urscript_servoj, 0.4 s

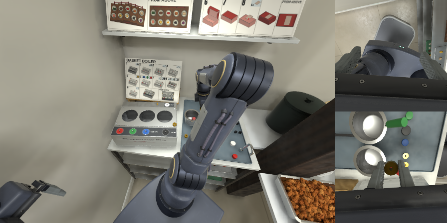R joints 51 1 -5 102 -23 60 93, 208 -558 242, -12 -10 -99, -66 75 0, 25. L joints -42 -12 -4 113 -16 91 60, 250 156 381, 0 0 -100, 34 -94 0, 110. Torso joints 593. Base. Head -47 48. Camera 25 -59 765, 46 -49 -74, -73 -68 0
servoj([0.8921, 0.0248, -0.0864, 1.7880, -0.4068, 1.0463, 1.6164]) # right
rq_move(198) # right
servoj([-0.7312, -0.2017, -0.0648, 1.9772, -0.2866, 1.5846, 1.0413]) # left
rq_move(0) # left
set_torso([0.593])
set_base([0.000, 0.000, 0.0000])
set_head([-0.8195, 0.8394])

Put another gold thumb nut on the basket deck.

servoj([0.8016, 0.1724, 0.1055, 1.6165, -0.4776, 1.1841, 1.8830]) # right
rq_move(254) # right
servoj([-0.7308, -0.2013, -0.0655, 1.9802, -0.2867, 1.5813, 1.0413]) # left
set_torso([0.594])
set_base([0.000, 0.000, 0.0003])
